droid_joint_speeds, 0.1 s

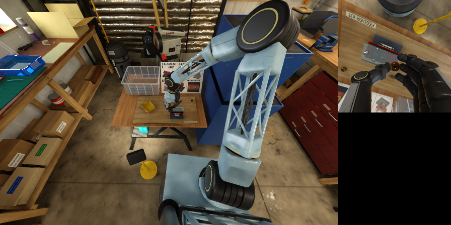R joints 9 39 43 116 -42 41 -54, 587 248 131, 0 0 -100, -43 90 0, 19, tips 0 -20 175, 30 15 176, 0 22 178, -30 13 176. Torso joints 480. Camera 12 211 870, 57 6 -82, 11 -99 0

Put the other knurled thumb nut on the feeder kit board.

[0.26, 0.22, 0.40, -0.04, -0.31, 0.29, -1.61, 0.97, 0.000, 0.000, 0.000, 0.000, 0.000, 0.000, 0.000, 0.000, 0.000, 0.000, 0.000, 0.000, 0.000]
